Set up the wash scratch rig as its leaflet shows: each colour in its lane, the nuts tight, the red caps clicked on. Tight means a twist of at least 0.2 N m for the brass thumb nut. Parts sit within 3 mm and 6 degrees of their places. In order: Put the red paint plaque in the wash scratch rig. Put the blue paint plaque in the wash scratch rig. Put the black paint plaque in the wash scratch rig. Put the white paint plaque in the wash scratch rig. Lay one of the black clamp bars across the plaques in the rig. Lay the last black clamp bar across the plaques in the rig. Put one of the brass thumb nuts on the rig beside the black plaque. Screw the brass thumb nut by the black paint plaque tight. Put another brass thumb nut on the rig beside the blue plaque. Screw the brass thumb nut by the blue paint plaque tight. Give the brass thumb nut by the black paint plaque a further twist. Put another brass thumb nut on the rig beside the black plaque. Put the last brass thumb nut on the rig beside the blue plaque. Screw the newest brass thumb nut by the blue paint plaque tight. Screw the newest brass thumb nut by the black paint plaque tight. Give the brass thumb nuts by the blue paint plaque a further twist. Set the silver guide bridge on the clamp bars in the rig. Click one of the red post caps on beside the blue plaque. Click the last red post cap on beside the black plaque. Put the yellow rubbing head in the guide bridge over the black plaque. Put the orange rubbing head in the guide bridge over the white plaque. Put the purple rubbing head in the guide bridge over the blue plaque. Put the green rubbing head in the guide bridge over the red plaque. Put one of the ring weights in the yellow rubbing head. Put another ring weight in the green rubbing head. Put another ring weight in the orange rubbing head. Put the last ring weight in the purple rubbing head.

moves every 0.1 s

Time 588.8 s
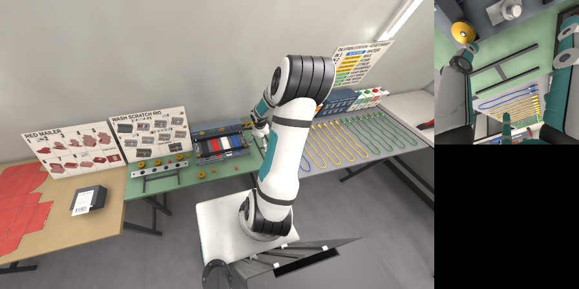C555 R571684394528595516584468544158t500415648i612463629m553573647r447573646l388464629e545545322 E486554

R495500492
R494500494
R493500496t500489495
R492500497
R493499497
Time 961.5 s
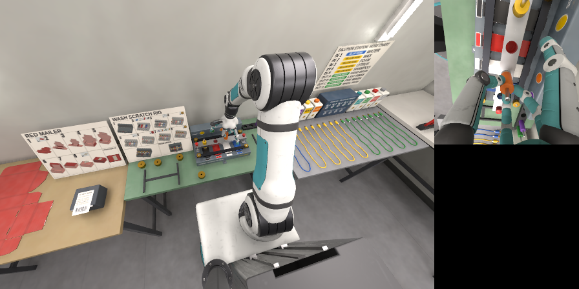C555 R515671393493600501548503587020t500483646i589471645m511515646r489515646l411471645e533542316 E486554

hold
R502501500
R501501499
hold
R500500499
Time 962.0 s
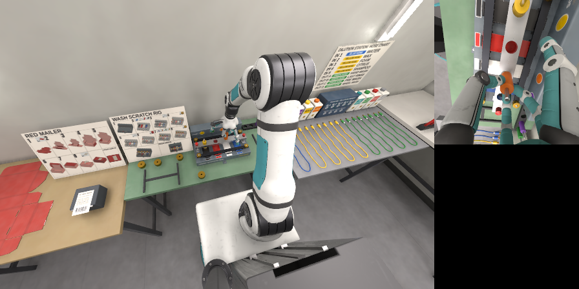C555 R515672393492600501548503587020t500483646i589471645m511515645r489515646l410471645e533542317 E486554

R500501499
R501501500
R501501500
R501502499
R501499499
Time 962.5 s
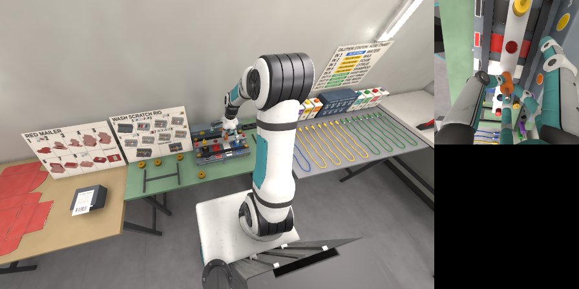C555 R515673393492600501548503587020t500483646i589471645m511515645r489515646l410471645e533542318 E486554

hold
hold
hold
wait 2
R500499500
hold
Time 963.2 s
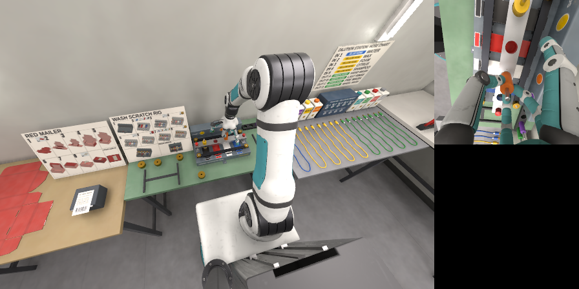C555 R515673393492600501548503587020t500483646i589471645m511515645r489515646l410471645e533542318 E486554

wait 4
R501500499
R502501499
R502501499
R501501499
R501502499
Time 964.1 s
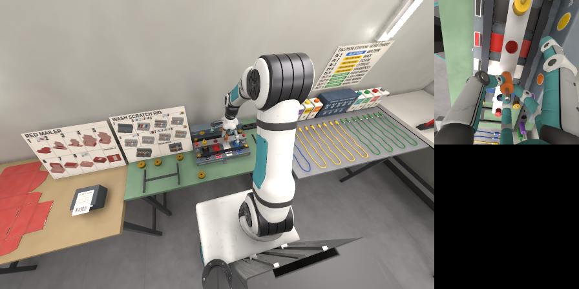C555 R515673393492600501548503587020t500483646i589471645m511515645r489515646l410471645e533543318 E486554

R500503499
R501503499
R501499499m488484489l501500500
hold
hold
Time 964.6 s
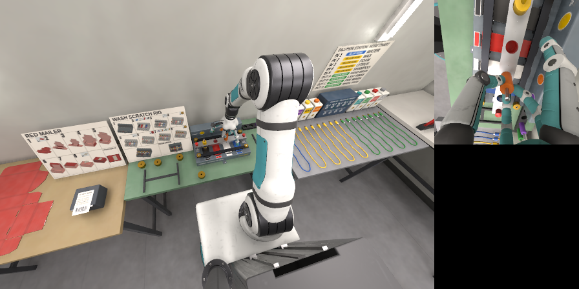C555 R515674393492600501548503587020t500483646i589471645m511515646r489515646l411471645e533543318 E486554

hold
hold
hold
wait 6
R500501499
R500502499
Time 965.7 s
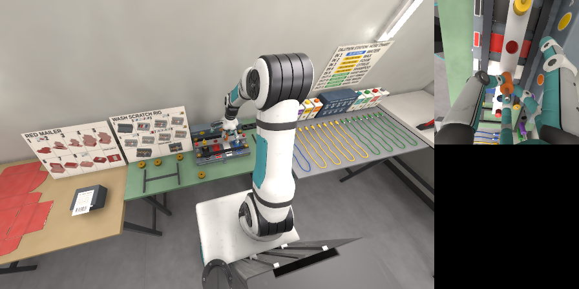C555 R515674393492600501548503587020t500483646i589471645m511515646r489514646l411471645e533543318 E486554

R501503499
R502503499
R502503499
R501503499
R501504499
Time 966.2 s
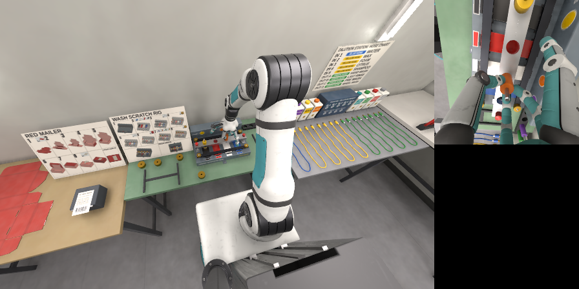C555 R516676393492600501548503587020t500483646i589471645m511515646r489515646l411471645e533543319 E486554

R501505499
R501505499
R501505499
R501505499
R501505499
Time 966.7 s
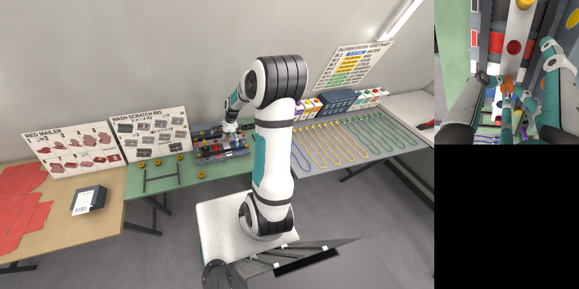C555 R516680393492600501548503587020t500483646i589471645m511515646r489515646l411471645e532545321 E486554

R502505499
R502504499
R501503499
R500502498
hold
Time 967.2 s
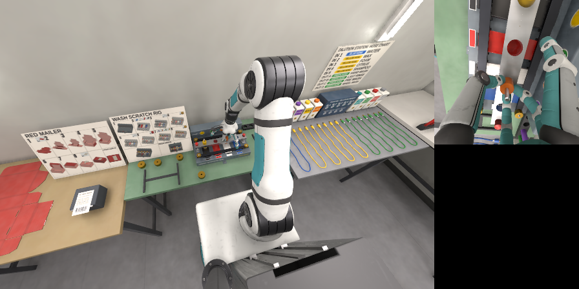C555 R516682393492600501548503587020t500483646i589471645m511515646r490515646l411471645e532546322 E486554

R501500499
R501500500
R500501500
hold
R501500499
R501500499
